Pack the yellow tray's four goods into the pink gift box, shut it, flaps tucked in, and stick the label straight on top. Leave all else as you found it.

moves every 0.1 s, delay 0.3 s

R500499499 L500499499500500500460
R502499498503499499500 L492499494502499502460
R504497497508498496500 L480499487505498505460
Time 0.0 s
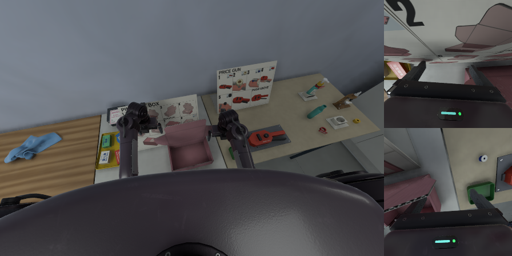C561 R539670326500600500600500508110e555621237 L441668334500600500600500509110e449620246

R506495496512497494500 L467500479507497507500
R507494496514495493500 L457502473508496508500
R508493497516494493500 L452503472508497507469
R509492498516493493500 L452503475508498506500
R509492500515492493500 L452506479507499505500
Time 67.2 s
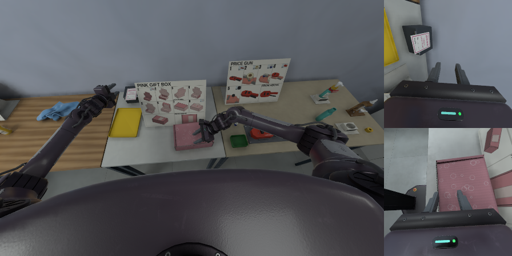C561 R505673330437577492488501599031e600587290 L389635391507534594496406535036e387591251

R513458511
R511454509
R511453509
R511453511500500500500
R512453511
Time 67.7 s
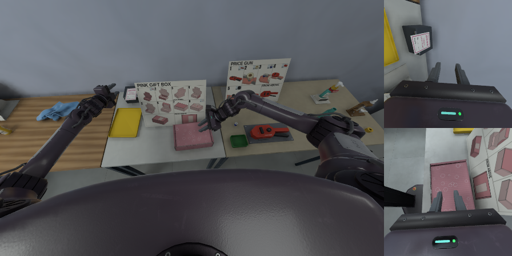C561 R512655339437577492489501599028e605579291 L389635390507534594496406535036e387591251

R513454509
R512460506
R509469504e502486504
R506480502e500489505
R502491500
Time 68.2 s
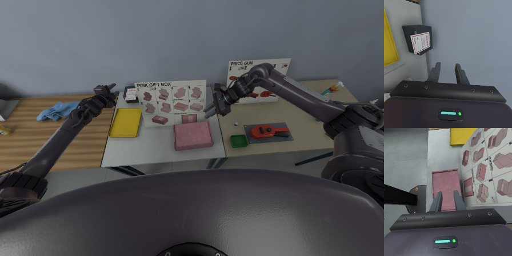C561 R518630345437577493489500599028e609569292 L389635390507534594496406535036e387591251

hold
hold
R501500499
hold
hold
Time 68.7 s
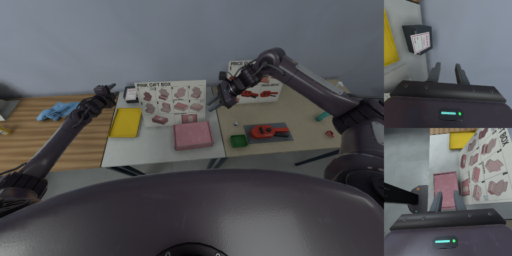C561 R520623347437577492489501599028e610567293 L389635390507534594496406535036e387591251

hold
hold
R501500500
R502500500
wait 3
R500501498 L500500498
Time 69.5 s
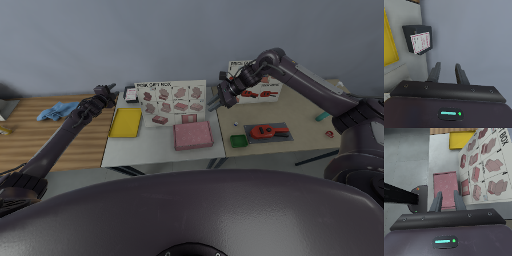C561 R520623347437577492489501599028e610567293 L389635390507534594496406535036e387591251

R500505498e498507502 L500505498e500505504
R501512499e498514502 L501512499e500512504
R501518499e498519502 L501517499e501519504
R500522499e498521502 L500522499e503522504
R500525499e497523502 L501525499e504524504
R501523499e498522502 L501522499e503523504
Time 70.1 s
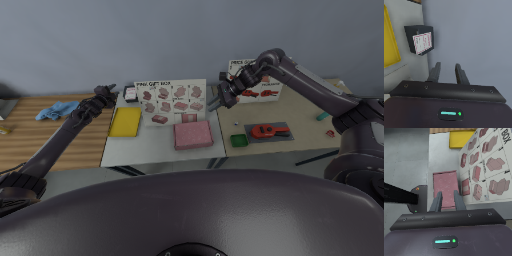C561 R520623347437577492489501599028e610568293 L389635391507534594496406535036e387592252

R501520499e498521502 L501519498e502522503
R501518499e498521502 L500518498e502521503
R501519498e498520502 L501519498e502521504
R500519498e498520502 L501518499e502520504
R500519499e498520502 L501518499e502520504
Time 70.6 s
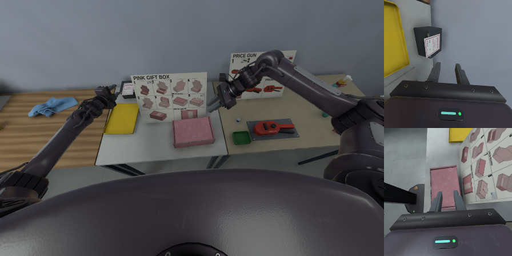C561 R520625347437577492489501599028e609568293 L389637390507534594496406535036e387593251

R501518499e498519502 L500517499e501520503
R501518499e498520502 L500518499e501520503
R501518499e498520502 L500518499e501520503
R500520499e498521502 L501519499e502521503
R500517499e498520502 L501516499e501521502
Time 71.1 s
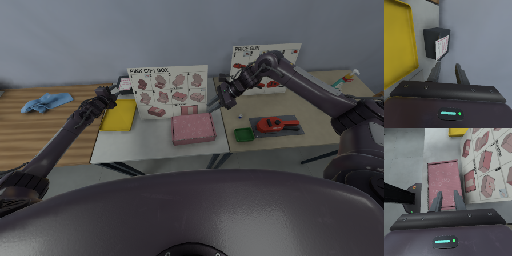C561 R520625347437577492489501599028e610568293 L389637390507534594496406535036e387592252

R501512499e499517502 L501511498e499518501
L500505498
hold
L501498499
hold
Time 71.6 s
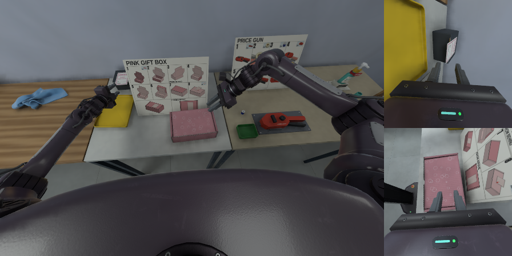C561 R520623347437577492489501599028e610566293 L389635390507534594496406535036e386591251

hold
L500504508505500501500
L499508517510500501500
R500500499 L499511521512500501500
L499511522512500502500
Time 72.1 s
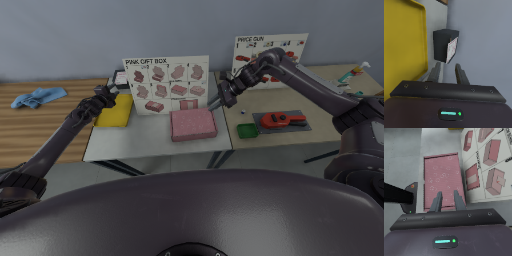C561 R520623347437577492489501599028e610567293 L389635391507533594496406533036e388592253

L499508521510500502500
L499504519508499501500
L499502518506499500500
L500501516504500500500
L500499509
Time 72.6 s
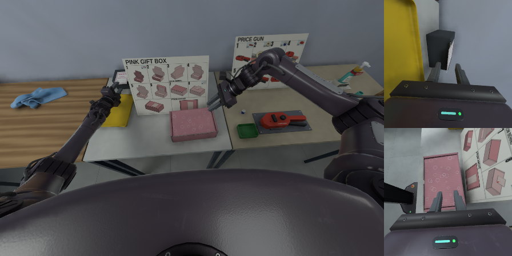C561 R520623347437577492489501599028e610567293 L388641403506514599499401514036e402598268

hold
L500499498
L500498497500500500464
L501498498
hold
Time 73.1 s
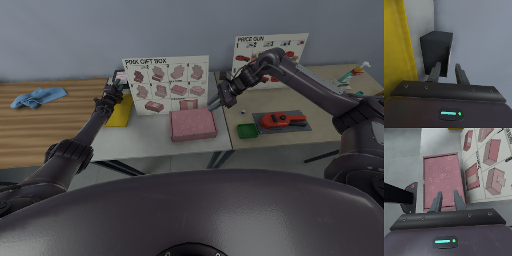C561 R520623347437577492489501599028e610567293 L387642409506509599499400509036e408596277

hold
hold
hold
hold
hold
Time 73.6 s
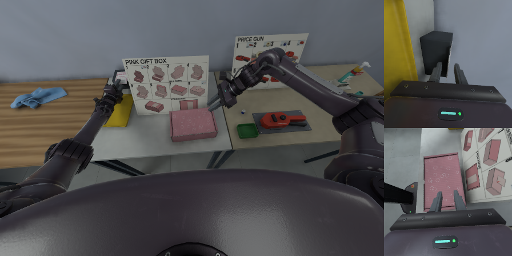C561 R520623347437577492489501599028e610567293 L387642409506509599499400509016e408596277

hold
hold
L500488496499499500500
L501475493
L501467486
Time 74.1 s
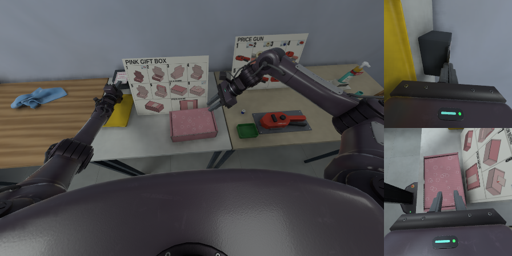C561 R520623347437577492489501599028e609567293 L387641410506508599499400508000e408596277

L501468479e474497471
L502476470500500500500
L505486461
L505491454
L504494450e480490456
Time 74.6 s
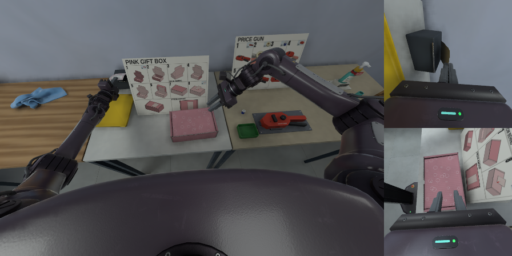C561 R520623347437577492489501599028e610567293 L388628403505509599499400509000e394596259

L504495447e480484458
L504495447e482480460
L504496448
L504497449
L507496450
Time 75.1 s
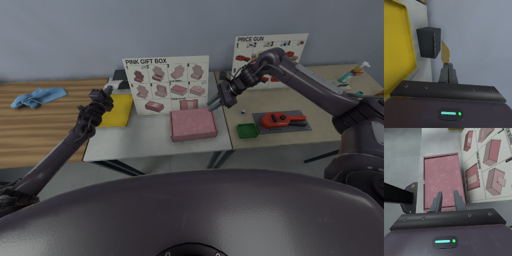C561 R520623347437577492489501599028e610567293 L390625379505510599499400510000e384591238

L512496451e488468480
L519497451
L526498454
L534497463
L541496472
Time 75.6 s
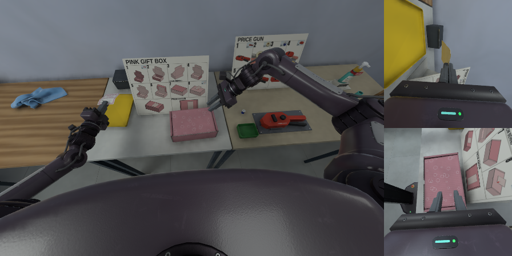C561 R520623347437577492489501599028e610567294 L396623349506510599499401510000e375570220

L547500482
L551503489
L552501494e522540491
L551500497
L551500498500500500500
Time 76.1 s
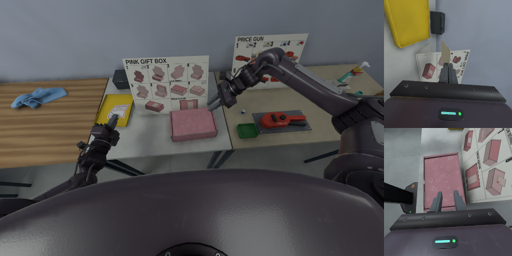C561 R520623347437577492489501599028e609567294 L418623334505509599499400509000e380577213

L552500497
L550500496
L549502497500500500500
L550503498e540532505
L552503499500500500500e542530507
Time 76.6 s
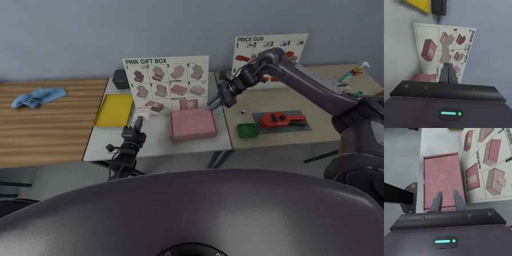C561 R520623347437577492489501599028e609567294 L447623332505509599499400509000e397599210

L552503499500499500500e546526507
L552504499e548522507
L551505499e547518508
L551506499500500500500e546515509
L549504499500499500500e545511509
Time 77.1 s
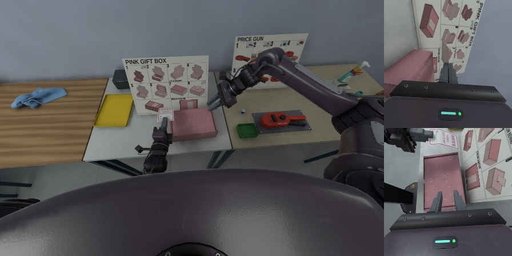C561 R520623347437577492489501599028e609567294 L475625332503509600499400509000e421614213

L546503498e543507509
L538502499
L527502499
L513500499
L502500499
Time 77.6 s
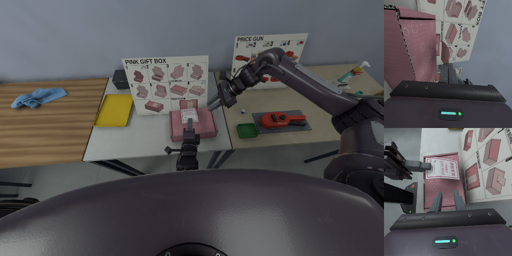C561 R520623347437577492489501599028e609567294 L503628332502509600499400509000e444619217

hold
hold
hold
hold
hold
